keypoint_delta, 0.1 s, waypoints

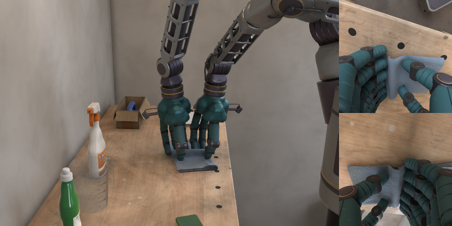R 33 667 1454, 9 99 6, -19 -4 98, 36, tips 0 -31 230, 37 34 234, 0 33 234, -37 34 235. L 141 667 1468, -11 99 2, 19 4 -98, 36, tips 0 31 230, 37 -33 235, 0 -33 234, -37 -33 234. Camera 699, 0 33 94, 100 0 0

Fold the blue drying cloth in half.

R500502498500501506501501497t500502500i500496499m500498500r500496499 L500503499497500513502501487t500489497i500507498m500507498r500507499
